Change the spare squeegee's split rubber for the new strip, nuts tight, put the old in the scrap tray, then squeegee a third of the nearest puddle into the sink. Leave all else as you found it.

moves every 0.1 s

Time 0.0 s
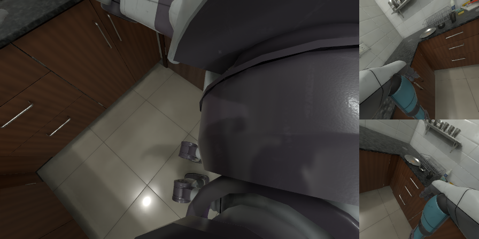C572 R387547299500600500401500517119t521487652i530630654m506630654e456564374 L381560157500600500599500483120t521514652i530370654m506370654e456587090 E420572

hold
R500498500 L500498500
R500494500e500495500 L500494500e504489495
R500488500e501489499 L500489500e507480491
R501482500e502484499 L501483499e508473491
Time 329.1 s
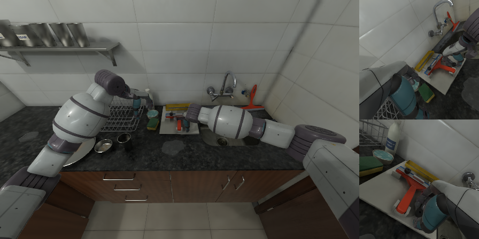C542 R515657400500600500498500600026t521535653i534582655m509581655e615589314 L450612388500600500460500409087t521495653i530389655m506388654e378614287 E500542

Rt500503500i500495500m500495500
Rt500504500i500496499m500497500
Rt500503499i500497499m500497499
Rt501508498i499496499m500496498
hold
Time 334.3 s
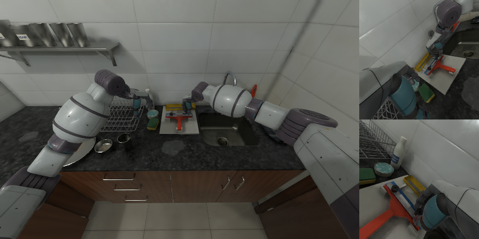C542 R516643428500600500463500593018t521538653i534575654m509578655e606578322 L450612388500600500460500409087t521495653i530389655m506388654e378614287 E500542

hold
R499501500
R499502501
R499503501
R500503501
R500502500
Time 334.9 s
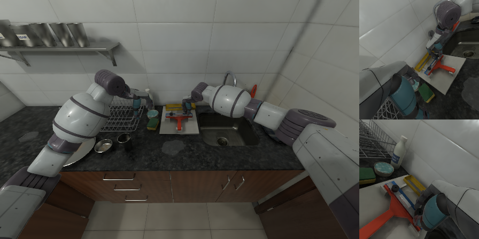C542 R516644429500600500463500593018t521538653i534575654m509578655e606578322 L450612388500600500460500409087t521495653i530389655m506388654e378614287 E500542

R500502500
hold
R500502500t501508498i499496499m499495498
R500502500
R500504500
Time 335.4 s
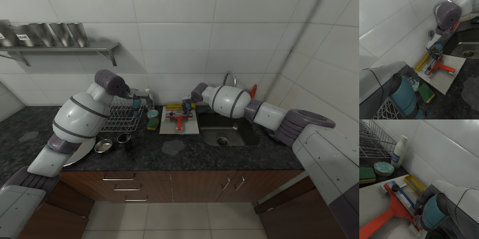C542 R516644429500600500463500593018t521538653i534575654m509578654e606579322 L450611388500600500460500409087t521495653i530389655m506388654e378614287 E500542

R500505500t501509498
R500500500t501511497i499495499m500495498
Rt501512497m500494498
R500497501
Ri499494498
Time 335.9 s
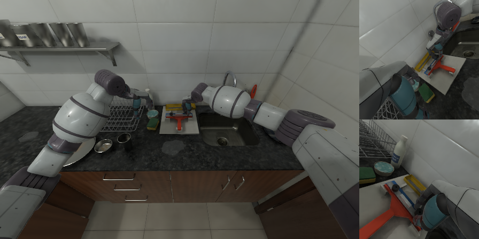C542 R515645429500600500463500593017t522538653i534575655m509577654e606579322 L450611388500600500460500409087t521495653i530389655m506388654e378614287 E500542

hold
hold
Rt500511497
R501499500500499500500t500508498i499496499m500496498
R501498499i499497499
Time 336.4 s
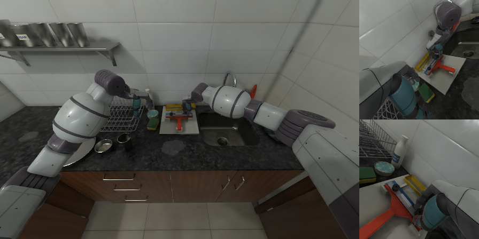C542 R516644429500600500462500593018t522538653i534575654m509577654e606579322 L450612388500600500460500409087t521495653i530389655m506388654e378614287 E500542

R501497499
R500497499t500507498m500496499
R500497499
Rt500509498i499495499m500495499
Rm500495498
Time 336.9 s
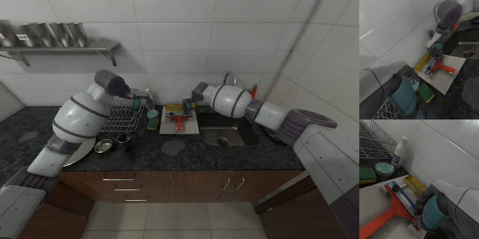C542 R516643428500600500462500593018t522538653i534575655m509577655e607578322 L450612388500600500460500409087t521495653i530389655m506388654e378614287 E500542

R500500500
hold
Rt500508498i500497499m500496499
Rt500507498m500497499
Rt500506499
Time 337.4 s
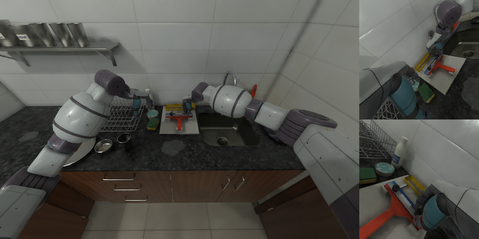C542 R516643428500600500462500593018t522538653i534575655m509578655e606578322 L450612388500600500460500409087t521495653i530389655m506388654e378614287 E500542

Rt499505499i499498499m500497499
R499500502
R499501504
R499501504t500506499
R500502502
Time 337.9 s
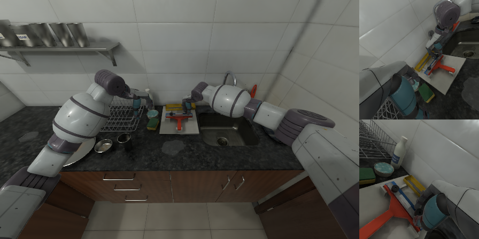C542 R516644429500600500462500593019t521537654i533575654m509578655e605579323 L450612388500600500460500409087t521495653i530389655m506388654e378614287 E500542

R500502500
R500503500
R500503500t500505499
R500504499i500498500m500498499
R500500500
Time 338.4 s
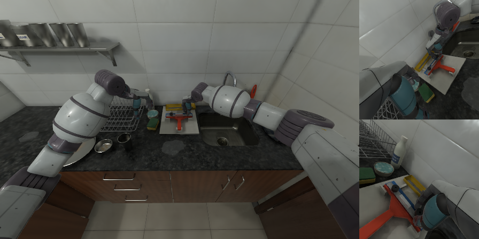C542 R515644430500600501462499593019t521538654i534575655m509578655e605579323 L450612388500600500460500409087t521495653i530389655m506388654e378614287 E500542

Rm500497499
hold
hold
hold
hold
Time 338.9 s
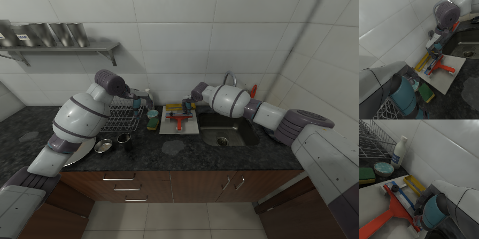C542 R515644430500600500462500593019t521537654i534575655m509578655e605579323 L450612388500600500460500409087t521495653i530389655m506388654e378614287 E500542

R500500499t501504499m500498499
R500499499499500500500t501503499i500499499
R501498498
R502497498
Rt500506499i499498500m499497499
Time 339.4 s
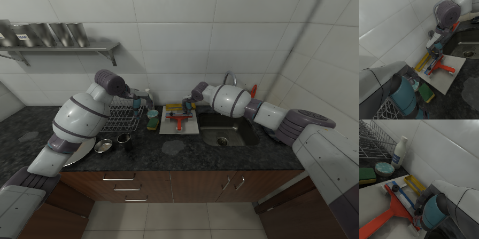C542 R516643428500600500462500593019t522537653i534576654m509578654e606579322 L450611388500600500460500409087t521495653i530389655m506388654e378614287 E500542

Rt500509497i499496499m499496498
Rt500510497i499495499m500495498
hold
hold
hold
R499501501
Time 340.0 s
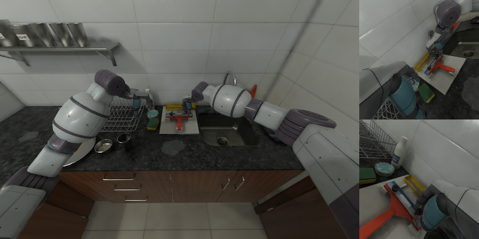C542 R516643429500600500462500593018t522538653i534575655m509577654e606579322 L450612388500600500460500409087t521495653i530389655m506388654e378614287 E500542

R499502502
hold
R500502500
R499502499
R500503499
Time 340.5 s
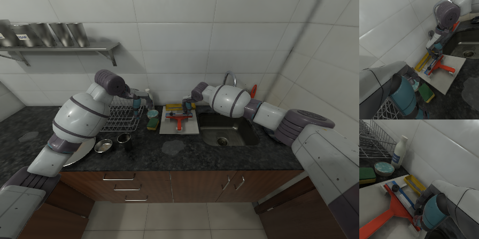C542 R516644429500600500462500593018t522538653i534575655m509577654e605579322 L450612388500600500460500409087t521495653i530389655m506388654e378614287 E500542

R500502500
R500503501
R500504501
R500505500
R500504501
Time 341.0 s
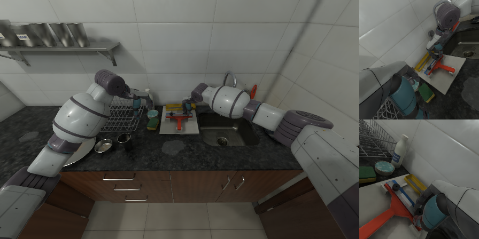C542 R516646429500600499462501593018t522538653i534575655m509577654e605580322 L450612388500600500460500409087t521495653i530389655m506388654e378614287 E500542

R500503501
hold
R500502500t500510498i499495499
hold
Rt500512497i499494498m499494498
R500500500t501514496
Ri499494498
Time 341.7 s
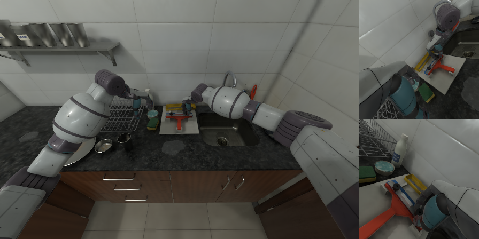C542 R515646429500600500462500593017t521538653i534575654m509577654e605580322 L450612388500600500460500409087t521495653i530389655m506388654e378614287 E500542

hold
Rt501513497
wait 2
R500501499500511500500t500508498i499496499m500496499
R500501497500523500500t500507498m500497499
R500501497500534499500t500506499
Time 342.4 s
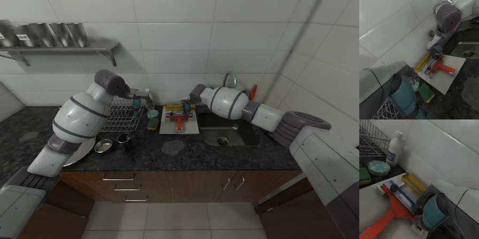C542 R515646429500600500476500597018t521538653i534575655m509577654e604581322 L450611388500600500460500409087t521495653i530389655m506388654e378614287 E500542

R499501498500541499500i499496499e478506508
R499501500500544499500t501507499
R499501501500545499500t501508498
R499501500500546498500t501506498e455505513
R499501500500545498500t501505498i500498499m500498499
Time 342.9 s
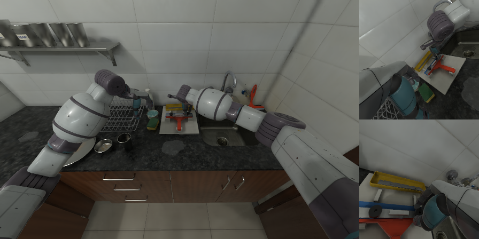C542 R515646428498600500549501587018t521538653i534575655m509578654e589585327 L450611388500600500460500409087t521495653i530389655m506388654e378614287 E500542

R499501500500542498500t501504499m500498500
R499501499500536498500
R499500499500521498500t500502500i500499500m500499500
Rt500500501i499500500m500500499
R500501499499498499500t500499500i499501500
